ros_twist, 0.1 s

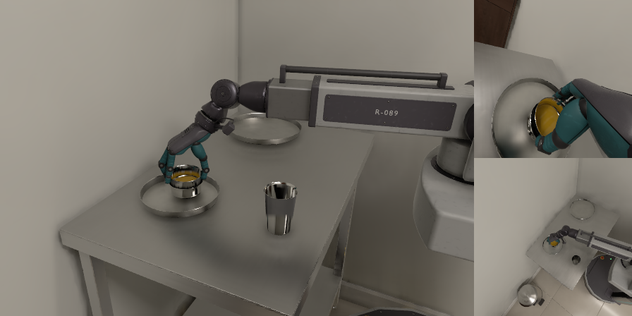R 671 205 58, 1 0 -100, 77 64 1, 74, tips 15 2 123, 21 92 122, 4 90 123, -13 87 120, -28 84 106. Camera 180 906 519, 40 -81 -44, -90 -44 0

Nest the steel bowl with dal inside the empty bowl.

twist: {linear: {x: 0.000, y: 0.000, z: 0.000}, angular: {x: 0.00, y: 0.00, z: 0.00}}
gripper: {position: 0.075}
thumb: {thumb_x: 0.000, thumb_y: 0.000, thumb_z: 0.000}
index: {index_x: 0.000, index_y: 0.000, index_z: 0.000}
middle: {middle_x: 0.000, middle_y: 0.000, middle_z: 0.000}
ring: {ring_x: 0.000, ring_y: 0.000, ring_z: 0.000}
little: {little_x: 0.004, little_y: 0.011, little_z: -0.014}
